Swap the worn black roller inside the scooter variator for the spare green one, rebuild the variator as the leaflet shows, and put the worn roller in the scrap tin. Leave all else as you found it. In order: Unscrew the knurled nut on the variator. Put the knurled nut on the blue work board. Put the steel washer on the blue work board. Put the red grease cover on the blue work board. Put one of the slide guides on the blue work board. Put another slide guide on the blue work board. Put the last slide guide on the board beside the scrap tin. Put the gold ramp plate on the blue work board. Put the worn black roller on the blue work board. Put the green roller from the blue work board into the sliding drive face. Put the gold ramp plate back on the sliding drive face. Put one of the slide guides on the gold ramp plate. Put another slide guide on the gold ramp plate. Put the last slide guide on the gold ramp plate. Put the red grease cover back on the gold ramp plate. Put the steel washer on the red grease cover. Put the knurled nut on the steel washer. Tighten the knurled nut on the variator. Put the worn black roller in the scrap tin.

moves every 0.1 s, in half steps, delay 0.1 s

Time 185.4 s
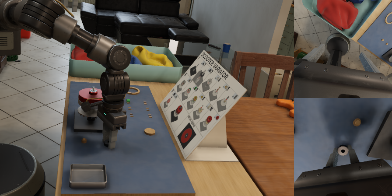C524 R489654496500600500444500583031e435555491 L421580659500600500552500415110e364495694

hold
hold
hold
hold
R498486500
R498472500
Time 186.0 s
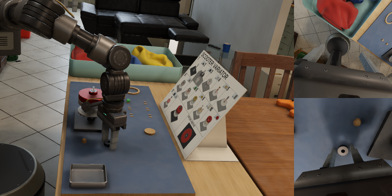C524 R489654496500600500444500583044e435555491 L421580659500600500552500415110e364495694

R498460498
R498454498
R500448500500502500500
R500444500500504500500
R500438500500508500500
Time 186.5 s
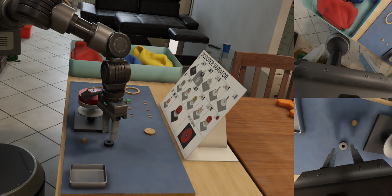C524 R489644496500600500445500583044e432548491 L421580659500600500552500415110e364495694

R498432502500510502503
R500428504500510500500
R502428504500512500496
R496428510502512500500e488452518
R488432520500510502496e484440524
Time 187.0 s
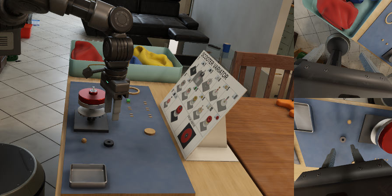C524 R489625496500600500453501588046e429538494 L421580659500600500552500415110e364495694

R476448538500510502496
R467468554500512500500
R463482562500512500497e472484494
R461490565502510500500e478476504
R463494564502510500500e480472510
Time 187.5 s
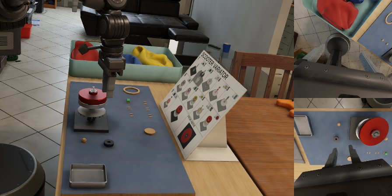C524 R483614507500600499462501593036e423528496 L421580659500600500552500415110e364495694

R463494564500512500500
R463496562500512502500
R465498558502510502500
R469502554502510500500
R475508548502510500500
